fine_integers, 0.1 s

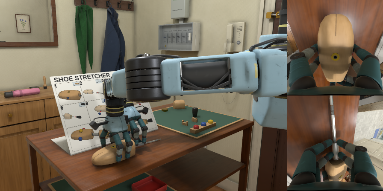R 484 16 30, -47 28 -84, -73 41 55, 9, tips 19 -14 130, 19 12 130, -19 14 130, -19 -11 130. L 523 110 23, 0 1 -100, 89 -45 0, 72, tips 18 45 131, 19 -43 131, -19 -42 131, -19 43 131. Base. Camera 115 791 387, 40 -89 -21, -91 -41 0
48412,1601,3015,13950,-23921,-7170,920,1863,-1379,13044,1857,1161,12957,-1857,1437,13008,-1857,-1142,12961,52346,11040,2331,-26671,-16490,-68,7213,1823,4489,13109,1857,-4344,13105,-1857,-4220,13144,-1857,4307,13132,0,0,0

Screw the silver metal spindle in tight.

47989,2125,2931,14392,-23500,-7157,0,1862,-1190,12949,1857,761,12857,-1857,562,12726,-1857,-748,12863,52556,11066,2135,-26690,-16503,-40,5734,1789,2959,13077,1957,-1934,12818,-1757,-1702,12831,-1757,1707,12813,7,-20,-6
